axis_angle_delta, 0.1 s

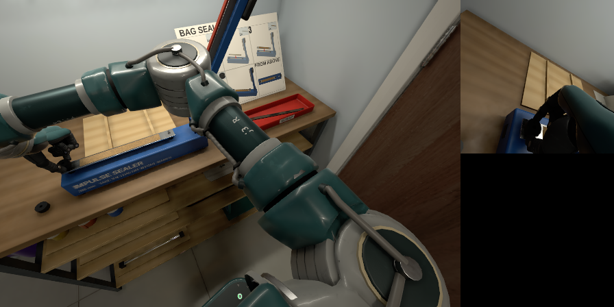R 596 104 97, 0 1 -100, 90 -43 0, 11, tips 15 29 124, 15 66 125, 6 44 66, -10 40 59, -21 40 54. Base. Camera 115 -49 472, 51 -40 -76, -62 -79 0

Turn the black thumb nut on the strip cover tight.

position: -0.1 0.1 0.1; rotation: -0.03 0.00 -1.00 26.6; gripper: 0.0; thumb: 0.1 0.9 -0.3; index: 0.2 -1.1 -0.3; middle: 0.0 0.0 -0.2; ring: 0.0 0.1 -0.1; little: 0.0 0.1 -0.2
base: 0.0 0.0 0.0
